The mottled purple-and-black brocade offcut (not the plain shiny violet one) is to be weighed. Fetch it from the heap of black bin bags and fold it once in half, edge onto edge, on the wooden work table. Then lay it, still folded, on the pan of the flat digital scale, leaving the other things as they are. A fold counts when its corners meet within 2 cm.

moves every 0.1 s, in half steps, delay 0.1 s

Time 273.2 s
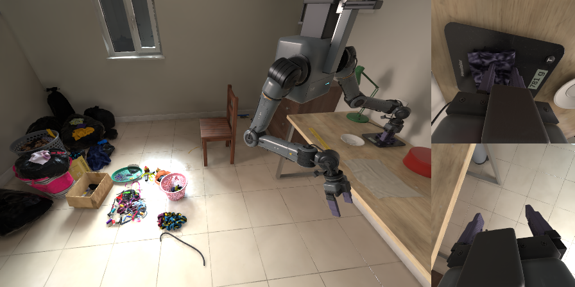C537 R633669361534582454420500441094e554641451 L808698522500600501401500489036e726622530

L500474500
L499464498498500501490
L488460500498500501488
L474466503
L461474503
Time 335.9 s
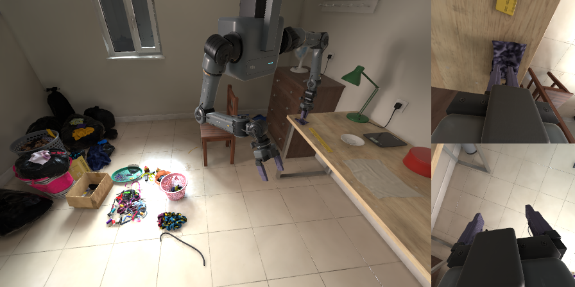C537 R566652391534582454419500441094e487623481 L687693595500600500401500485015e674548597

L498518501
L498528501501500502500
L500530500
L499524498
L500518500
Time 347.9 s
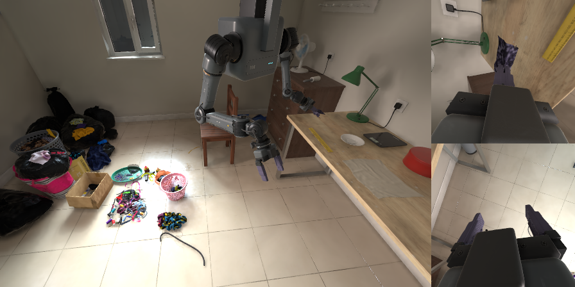C537 R566652391534582454420500441094e487623481 L701664574583555511445583493002e632574621

L576478465499500503500
L578478464499502503500
L576480465499502503500
L577482466499500503500
L579480465500500504500
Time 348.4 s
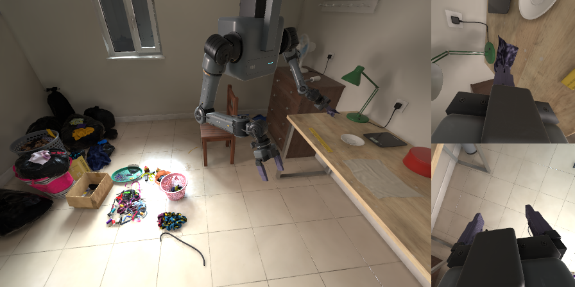C537 R566652391534582454419500441094e487623481 L723658564582557510444582493002e641574617

L575480465500502504500
L563484470
L547488478
L525492488
hold
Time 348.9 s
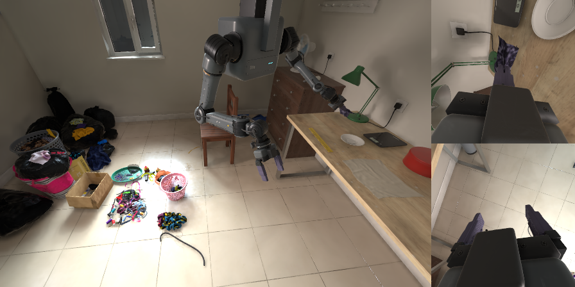C537 R566652391534582454419500441094e487623481 L740654556581558509442581494002e645579612

hold
hold
hold
hold
hold
Le483520498
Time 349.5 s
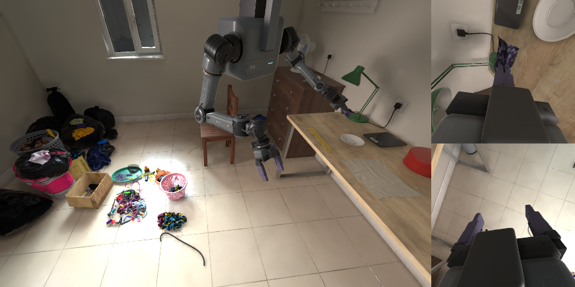C537 R566652391534582454419500441094e487623481 L740654556581559509442581494002e645579612

Le459548493
L500502500e447562486
Le445562480
Le447560475
L500500500500500500500e449560469
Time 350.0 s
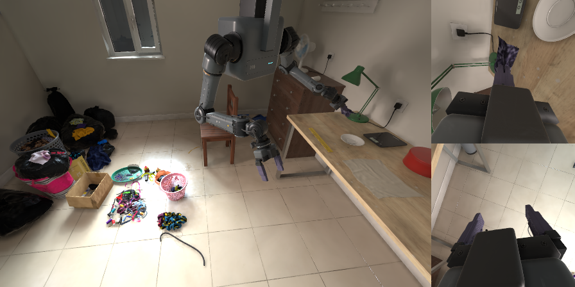C537 R566652391534582454419500441094e487623481 L740654556580559509442581494002e631594608

Le450558464
Le451556456
Le454554450
Le457550446
Le468538454
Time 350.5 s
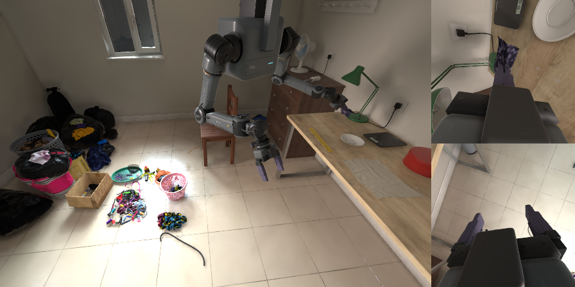C537 R566652391534582454419500441094e487623481 L740654556580559509441581494002e618610595

hold
hold
hold
B502501500
B510505500
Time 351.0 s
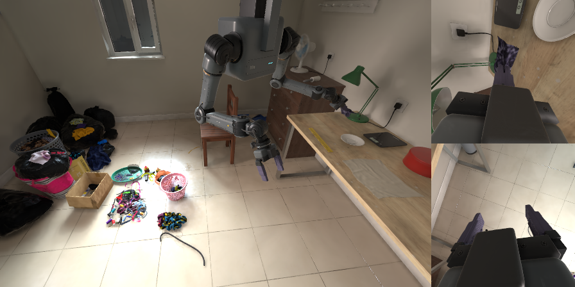C537 R566652391534582454419500441094e487623481 L740654556580559509441581494002e617612592

B520511500
B530517501
B539522501
B546525501
B552528501
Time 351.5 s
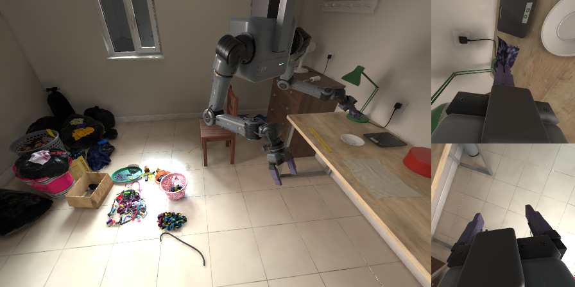C537 R584652383534582454420500440094e505623472 L758654548580559509442581494002e635612584

B555530502
B556530502
B555530501
B553529501
B548526501
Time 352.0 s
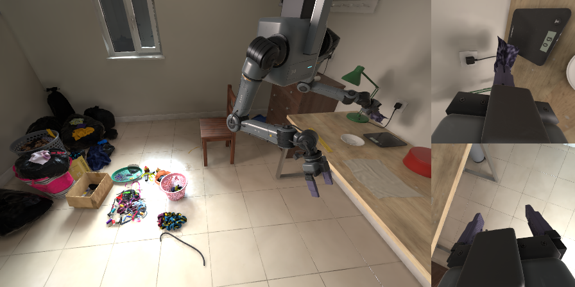C537 R617652368534582454420500440094e537623457 L790654534580559510442581493002e666612570

B541522501
B533518501
B525513501
B515508500
hold
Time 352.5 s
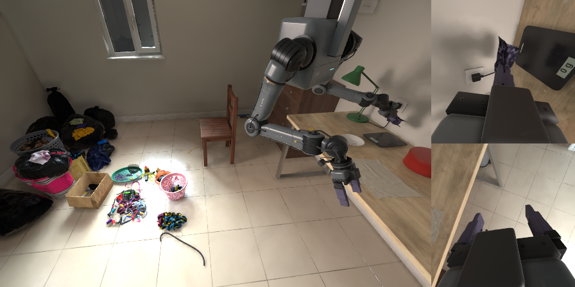C537 R635651360534582455420500440094e555623449 L808654527580559510442581493002e683612562

hold
hold
hold
hold
hold
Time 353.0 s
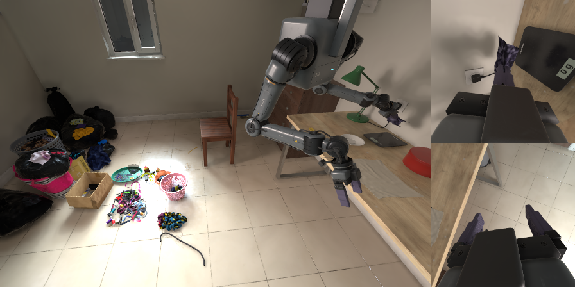C537 R635652360534582455420500440094e554623449 L807654527580559510442581493002e683612562

hold
hold
R500502500 L500502500
R500512500e500512500 L500512500e500512500
R500528500e500528500 L500526500e500528500
R500540500e497538499 L500540500e500540500
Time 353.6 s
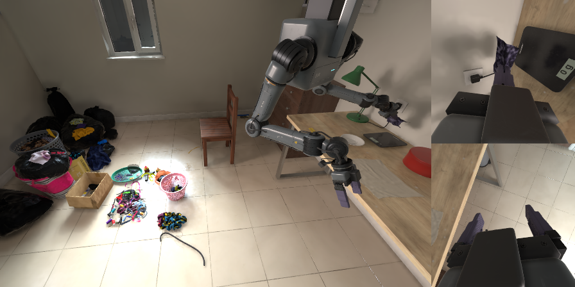C537 R635655360534582455420500440094e554626449 L807657527580559510442581493002e683615562

R500548500e494540497 L500550500e499542498
R500548500e495540498 L500550500e500542500
R500546500e497540499 L500544500e500540500
R501540502e500540500 L500538500e500540500
R501528502e507542505 L500530500e499540503
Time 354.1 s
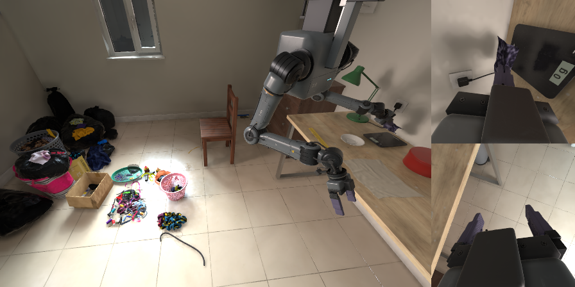C537 R635668360534582455420500440094e553637448 L807670527580559510442581493002e683626562

R500512500e510528506 Le499526503
hold
hold
hold
hold
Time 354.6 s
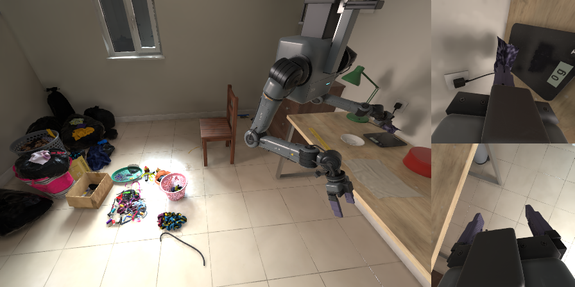C537 R635669360534582455420500440094e555640449 L807672527580559510442581493002e683629562

L511506499501500497500
L523512496500500496500
L536516494501502493500
L543520495501502490500
L543524495501500490500
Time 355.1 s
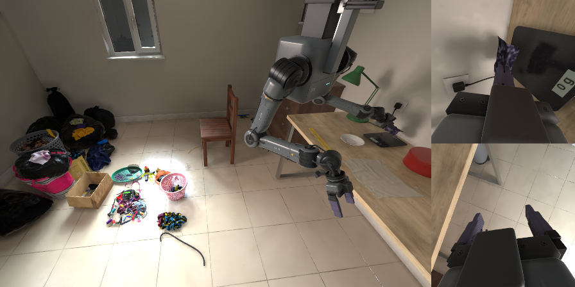C537 R635669360534582455420500440094e555640449 L814675526583554510446584494002e688630559

L536524494501500490500
L519524497
L501524497
L492522498498500501500
L487522498499500503500
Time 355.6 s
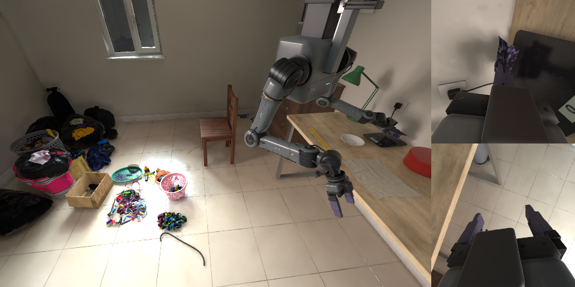C537 R635669360534582455420500440094e555640449 L819682525586551510450586494002e692631555

L486520499500500504500
L484518500500500504500
L483518498498500505500
L485518497498500505500
L485518497499500507500
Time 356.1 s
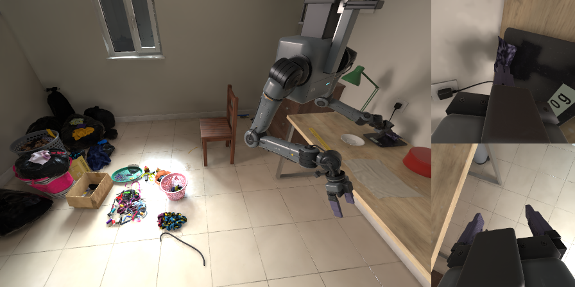C537 R635669360534582455420500440094e555640449 L814687524583555510446584494002e690632555

L483520498499500507500
L483518498499500510500
L483520498498500513500
L484518500498500513500
L483520498499500514500
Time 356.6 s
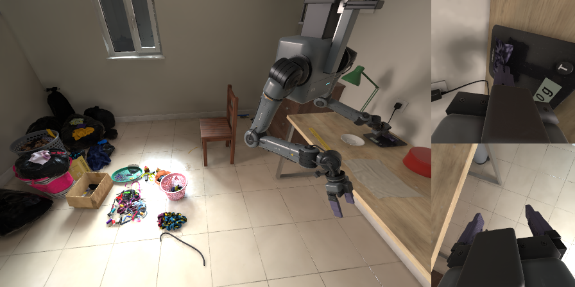C537 R635669360534582455420500440094e555640449 L810692524578563509438578492002e688632555

L485518497499500514500
L490514499498502513500
L495506498
L497502499499500503500
hold
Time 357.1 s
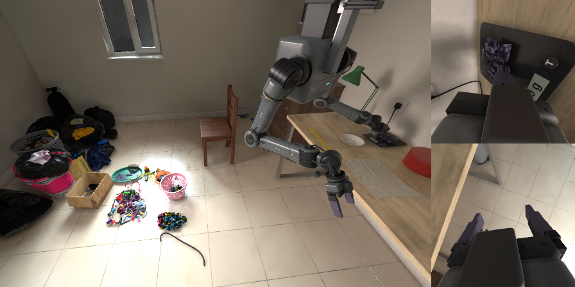C537 R635669360534582455420500440094e555640449 L807695524572569508431572492002e688633554

hold
L503498501500500500507
L505498502500500500513
L505496502
L504496500500500500516
L504498500
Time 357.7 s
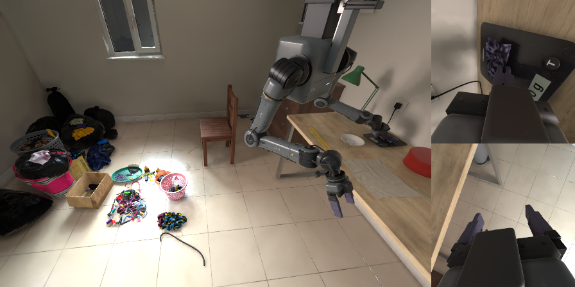C537 R635669360534582455420500440094e555640449 L808695524572569508431572492018e688632554

L504498500
hold
hold
hold
hold
L496496500
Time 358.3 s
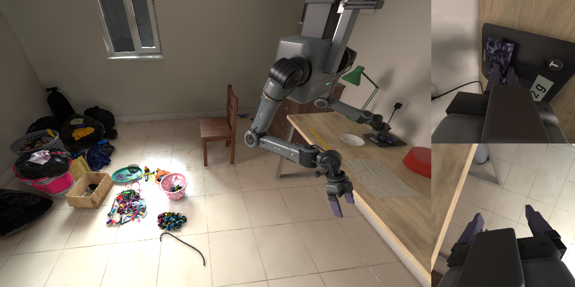C537 R635669360534582455420500440094e555640449 L809694524572569508431572492018e689632554

L491494500
L486492499
L485490497
L483490498
L483490498501500502500
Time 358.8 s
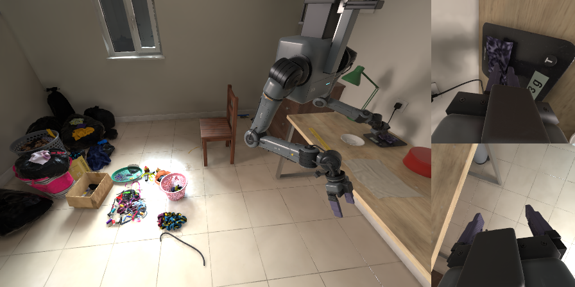C537 R635669360534582455420500440094e555640449 L805692523572569508431572492018e686632556

L487488498499500510500
L490486499497500520500
L495482498497500527500
L495482498497500531500
L493482499496500534500
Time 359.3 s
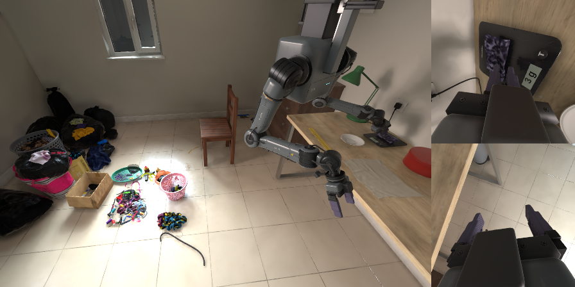C537 R635669360534582455420500440094e555640449 L802688523560580507420560491018e687634551

L493482499498500533500
L495486498498500529500
L495488498496500523500
L495494498498500513500
hold
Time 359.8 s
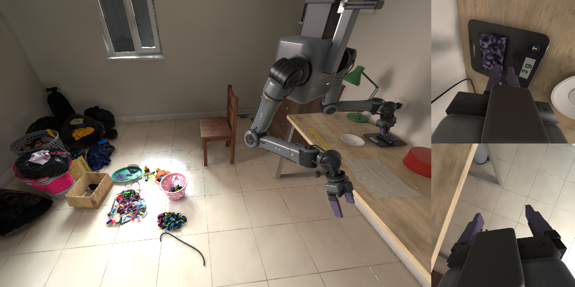C537 R635669360534582455420500440094e555640449 L801684523538592504408538490018e694638534

hold
hold
L503498498499500507500
L504496500498498517500
L505494502497498524500
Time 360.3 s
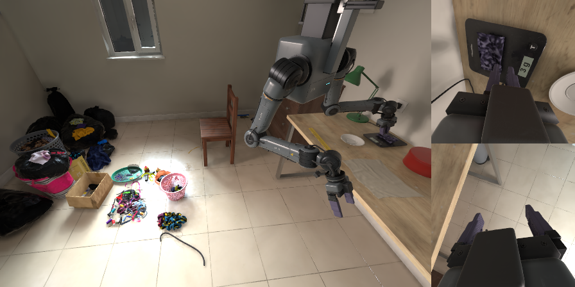C537 R634669360534582455420500440094e555640449 L801684523533594504406533489018e697638530

L504492500498500529500
L504492500497500531500
L504492500496500530500
L502492499496500525500
L500492500497500520500
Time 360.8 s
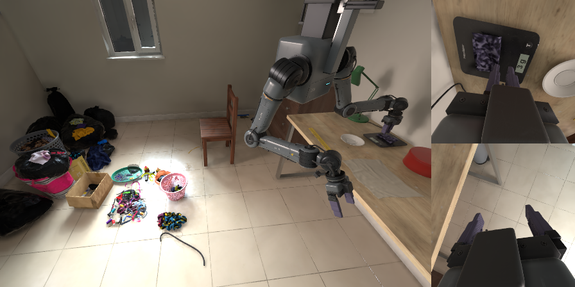C537 R635669360534582455420500440094e555640449 L802682523507600500401507489018e713632518

L500496500500500512500
hold
hold
hold
hold
